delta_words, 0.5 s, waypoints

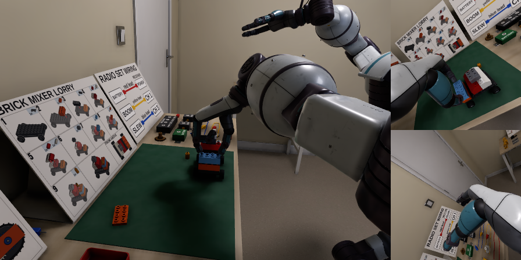R 224 -36 1108, -95 25 -17, -12 22 97, 119, tips 21 -14 152, 30 130 154, 6 130 155. L 55 315 690, 1 100 -1, 99 -1 -16, 27, tips 22 -25 153, 22 -90 154, 9 -54 93. Base. Camera 414, 1 35 94, 100 -4 0

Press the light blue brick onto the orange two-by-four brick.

R right 0t500500500i500500500 L down 1 cw 4t500500500i500499500m500500500 B500500500
